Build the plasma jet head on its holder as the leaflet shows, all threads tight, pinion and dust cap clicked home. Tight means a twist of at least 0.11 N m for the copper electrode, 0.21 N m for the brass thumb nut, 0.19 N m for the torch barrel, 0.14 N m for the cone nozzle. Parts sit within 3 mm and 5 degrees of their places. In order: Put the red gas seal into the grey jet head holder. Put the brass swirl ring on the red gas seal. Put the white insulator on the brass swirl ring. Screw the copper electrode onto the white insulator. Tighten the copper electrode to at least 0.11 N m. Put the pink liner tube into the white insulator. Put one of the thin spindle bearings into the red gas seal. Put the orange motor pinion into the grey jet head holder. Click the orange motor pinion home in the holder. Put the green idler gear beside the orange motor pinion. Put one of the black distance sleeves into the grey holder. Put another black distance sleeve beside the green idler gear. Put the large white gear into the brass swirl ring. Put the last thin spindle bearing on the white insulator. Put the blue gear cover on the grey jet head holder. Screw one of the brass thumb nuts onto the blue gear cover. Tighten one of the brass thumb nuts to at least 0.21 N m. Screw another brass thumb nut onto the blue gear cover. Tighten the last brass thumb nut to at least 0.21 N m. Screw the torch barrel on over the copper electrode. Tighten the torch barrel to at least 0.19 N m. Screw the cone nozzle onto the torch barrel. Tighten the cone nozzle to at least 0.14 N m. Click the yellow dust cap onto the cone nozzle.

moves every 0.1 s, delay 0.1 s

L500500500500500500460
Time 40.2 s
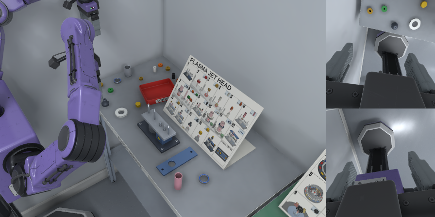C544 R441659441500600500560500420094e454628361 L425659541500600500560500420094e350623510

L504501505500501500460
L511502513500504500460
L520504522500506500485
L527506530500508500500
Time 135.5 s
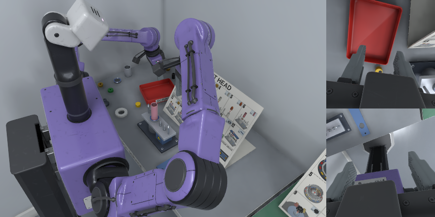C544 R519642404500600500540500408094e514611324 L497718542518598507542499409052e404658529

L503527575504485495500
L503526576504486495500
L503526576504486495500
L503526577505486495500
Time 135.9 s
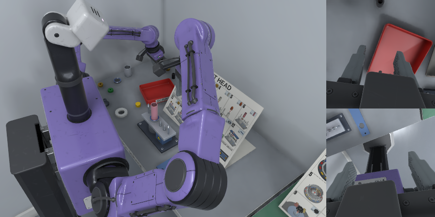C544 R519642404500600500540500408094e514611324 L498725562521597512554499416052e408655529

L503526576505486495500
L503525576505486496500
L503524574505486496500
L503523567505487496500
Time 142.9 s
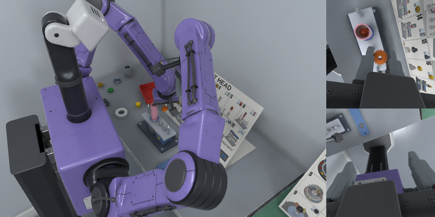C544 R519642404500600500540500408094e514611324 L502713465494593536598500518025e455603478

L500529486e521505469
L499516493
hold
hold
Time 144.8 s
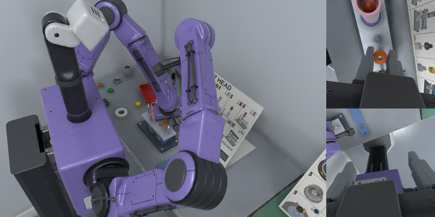C544 R519642404500600500540500408094e514611324 L503721462492594534598500522025e461605470

L499510499e505501486
L499512499e506502485
L500514500e508504485
L500514499e508504487
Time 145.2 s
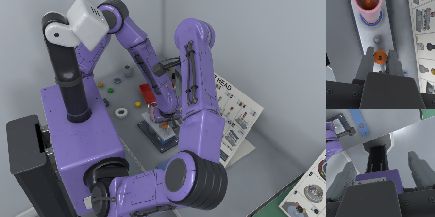C544 R519642404500600500540500408094e514611324 L502725462492594535598500522025e463605465

hold
hold
hold
hold
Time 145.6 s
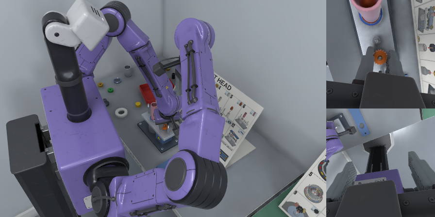C544 R519642405500600500540500408094e514611324 L503726462492594534597500523025e464606464

L499502499501501500511
hold
L500500500500500500500
L500499500494500499500e494497509
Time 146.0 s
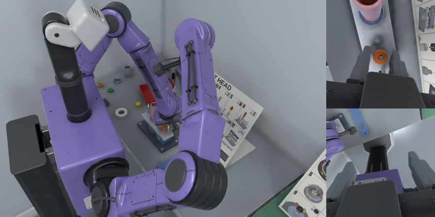C544 R519642404500600500540500408094e514611324 L502727462492594534598500522036e464606463

L500499500487500497500e489495520
L500500500482500496500
L500501499480500495500
L501502498479500495500
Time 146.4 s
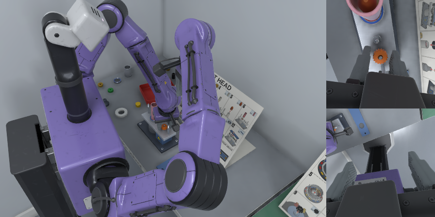C544 R519642404500600500540500408094e514611324 L502727461496599516598500522036e460605471

L501503498480500495500
L501502498485500496500
L500501499
hold
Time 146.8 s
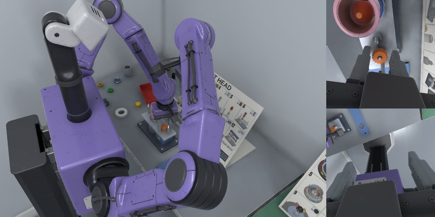C544 R519642404500600500540500408094e514611324 L503728461500600501598500522036e457607484

hold
hold
hold
L500500500500500500464
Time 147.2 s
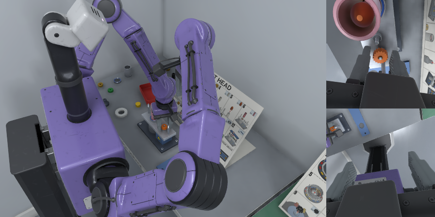C544 R519642404500600500540500408094e514611324 L503728461500600500598500522036e456607485

hold
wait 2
L500500500
L500501500
L500502500
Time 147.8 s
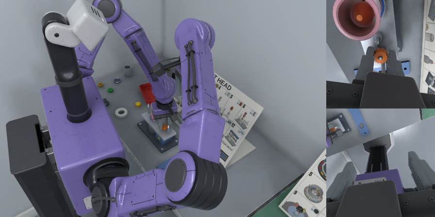C544 R519642404500600500540500408094e514611324 L503728461500600500598500522025e456607484

L500504500
L500506500
L500508500
L500510500
hold
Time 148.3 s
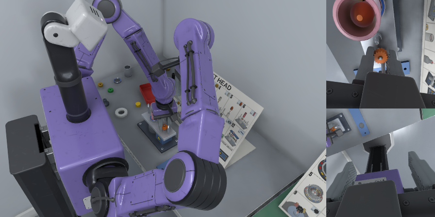C544 R519642404500600500540500408094e514611324 L503728461501600501598499522025e457607484

L500509500
hold
hold
L500505500
L500501500
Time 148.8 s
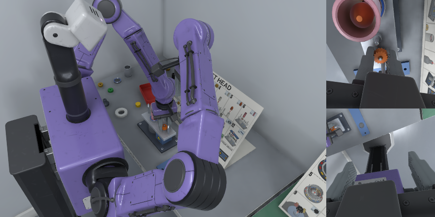C544 R519642404500600500540500408094e514611324 L503728461501600500598499522025e457607484

L500499500
L500497500
hold
L500497500500500500500
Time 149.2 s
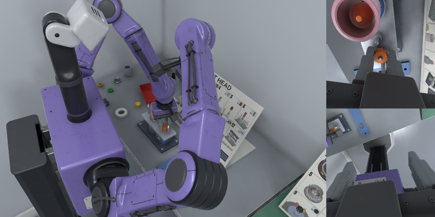C544 R519642404500600500540500408094e514611324 L503728461500600500598500522025e456607484

hold
hold
hold
L500497500500500500519
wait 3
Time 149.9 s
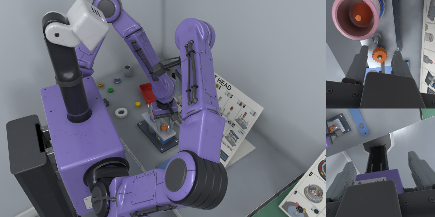C544 R519642404500600500540500408094e514611324 L503727461500600500598500522044e456606484

L499493501500501500500e494499506
L499479502500503500500e482496511
L497462507500506500500e467492518
L495448514500512500500e454492524
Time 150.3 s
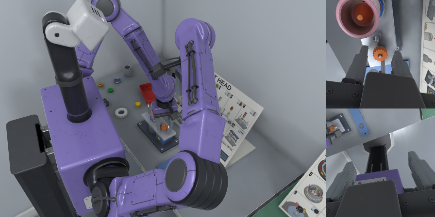C544 R520642404500600500540500408094e514611324 L503724461500600500598500520044e451605487

L492442521500516500500e447495528
L490444526500518501500e446500529
L487455534500519501500e449506531
L482472545500519501500e450519540
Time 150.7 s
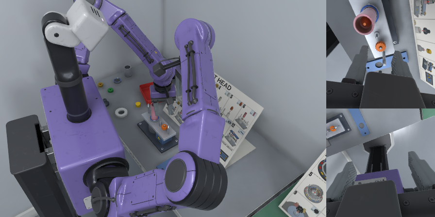C544 R519642404500600500540500408094e514611324 L500706468501600500600499504044e434604496

L477490555500520501500e450537554
L472506561500521501500e449557564
L468518563500521501500e447576565
L465526562501521501500e445593559
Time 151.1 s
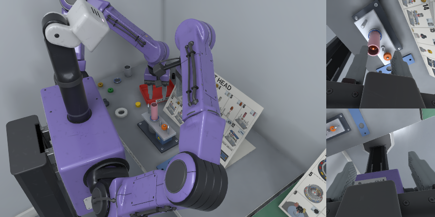C544 R519642404500600500540500408094e514611324 L494702484501600499598499483044e418619515

L465529557501520501500e445604546
L467528548501518501500e450617532
L471526541501516501500e460629514
L470526540502517500500e466634496
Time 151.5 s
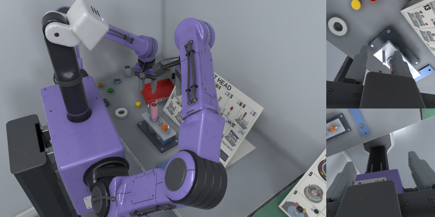C544 R519642404500600500540500408094e514611324 L483710502501600498593499462044e401655528

L466529544502518500500e465616479
L458532549502519501500e460588466
L451533552502519501500e456559460
L447532550502520502500e457545457
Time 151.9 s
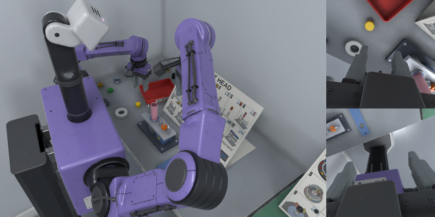C544 R519642404500600500540500408094e514611324 L472720517502600498581498442044e390688520

L444532548502520502500e461536456
L444532546501520502500e467532456
L443532544501520502500e470525458
L443532540501521502500e472516461
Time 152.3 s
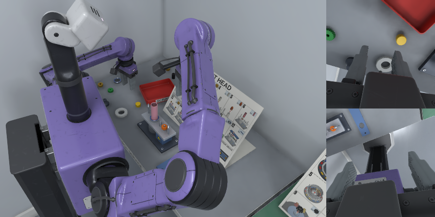C544 R519642404500600500540500408094e514611324 L457728530502600499569498428044e378699506

L442532537501520502500e473508465
L447529532501518501500e477502471
L455524526501515501500e482500477
L468517518501511501500e488499484
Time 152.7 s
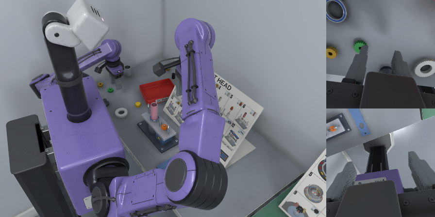C544 R519642404500600500540500408094e514611324 L440738542501600499552499415044e371702496

L482510510501507501500e493499491
hold
hold
L499501500
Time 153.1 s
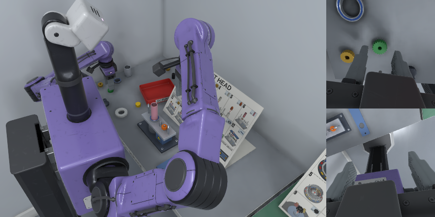C544 R519642404500600500540500408094e514611324 L434741545500600500546500411044e369701494

hold
hold
L500506500e499499500
L501514501e498497500
L501520501e497496500
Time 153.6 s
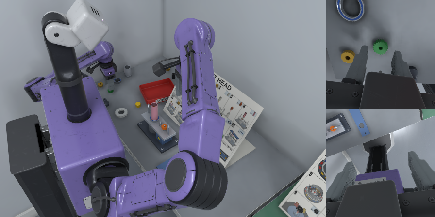C544 R519642404500600500540500408094e514611324 L434743545500600500545500411044e369701494

L500522501e497496499
L500517500e497497499
L500510500
hold
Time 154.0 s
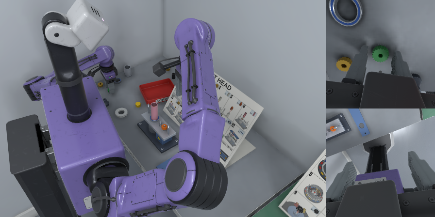C544 R519642404500600500540500408094e514611324 L434748546500600500545500411044e368700494

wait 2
L500500500500500500460
L500500500500500500460
L500500500500500500460
hold
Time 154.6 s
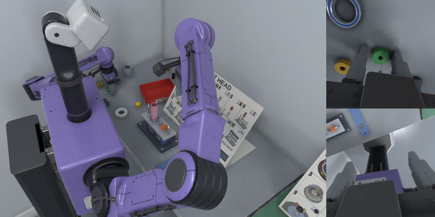C544 R519642404500600500540500408094e514611324 L434749546500600500545500411044e368700494

hold
L500500500500500500471
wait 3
L502491498500501500500e498491505
L507479496500504500500e495479511
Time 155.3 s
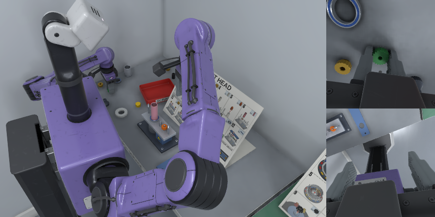C544 R519642404500600500540500408094e514611324 L434749546500600500545500411029e368700494

L519469490500509500500
L533465481500514500500
L545464473500518500500
L552465468500520500500
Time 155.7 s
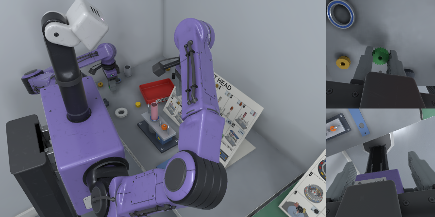C544 R519642404500600500540500408094e514611324 L441740542500600501536501407029e369691501

L554466464499521500500e525475539
L553466461499521500500e530475539
L552466458499521499500e535474538
L550466456499520499500
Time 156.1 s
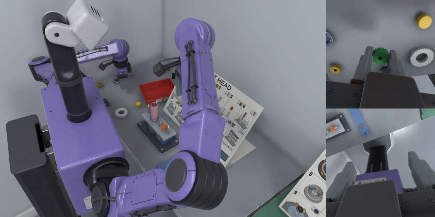C544 R519642404500600500540500408094e514611324 L457729531500600500515500401029e377683514

L548466454499520500500
L546466452500521500500
L544466450500521500500
L542466448500521499500
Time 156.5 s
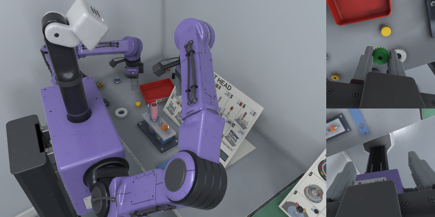C544 R519642404500600500540500408094e514611324 L472719516499600500492500400029e391671525

L539466446499521499500
L537466445499521499500
L534467443499521500500
L533468441499521500500
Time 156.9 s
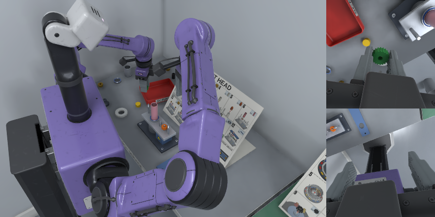C544 R519642404500600500540500408094e514611324 L485708500500600501470500405029e409656530

L531475438499521500500
L529484435499520499500
L524498439499520499500
L519512448499519499500
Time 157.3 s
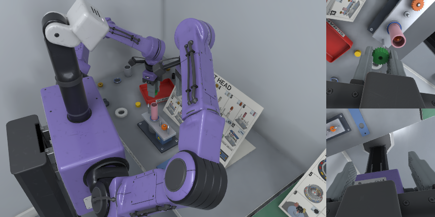C544 R519642404500600500540500408094e514611324 L494701480499600501449500414029e427641527

L513529462499518499500
L509545476499518499500
L505552486499517499500
L503549492499515499500e518523503
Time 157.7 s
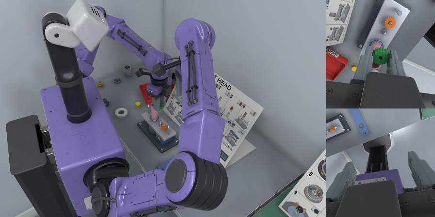C544 R519642404500600500540500408094e514611324 L498710468499600501433500426029e439642525

L501536496499510499500
L500521498
hold
hold
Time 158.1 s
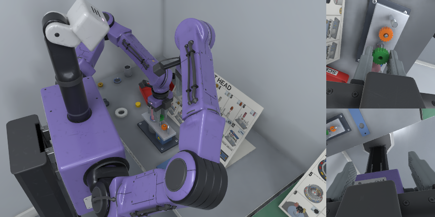C544 R519642404500600500540500408094e514611324 L499721467500600500425500433029e442646526

L500501500
hold
hold
L500502500
L500505500
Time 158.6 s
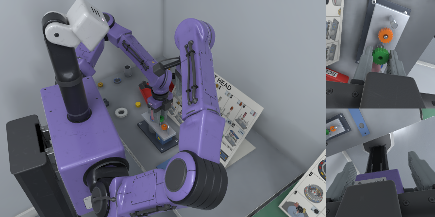C544 R519642404500600500540500408094e514611324 L499722467500600500425500434029e442647526

L500508500
L500510500
L500512500
L500515500
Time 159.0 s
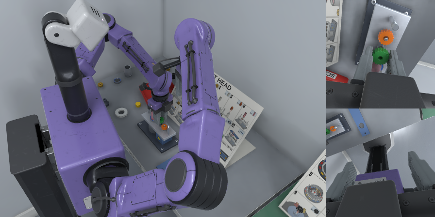C544 R519642404500600500540500408094e514611324 L499725467500600500425500434029e443648526

L500513500
L500509500
hold
hold
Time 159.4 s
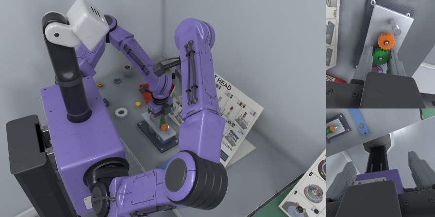C544 R519642404500600500540500408094e514611324 L499728467500600500425500434029e444649526

hold
L500500500500500500511
hold
hold
hold
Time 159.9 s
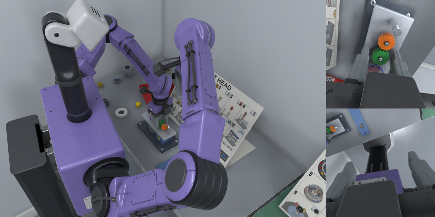C544 R519642404500600500540500408094e514611324 L499728467500600500425500434040e444649526

L500497500
L500487500
L500475500
L500463500e491486499
L500454500e490482497
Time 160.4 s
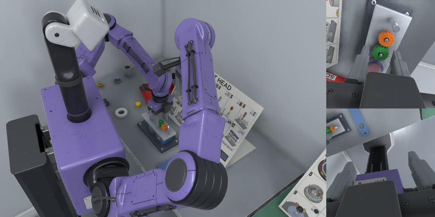C544 R519642404500600500540500408094e514611324 L499722467500600500425500434040e442646526

L500452500e490482497
L500455500500495500500e490481496
L500469499500476500500e494481494
L500483500500454501500e496481493
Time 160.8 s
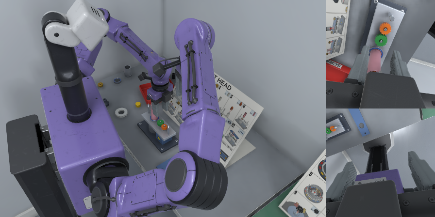C544 R519642404500600500540500408094e514611324 L499707467501600500434500425040e439640525

L500493500500438501500e498480492
L500498500500430501500e498479491
L500499500500427500500
L500500500500426500500e497477489
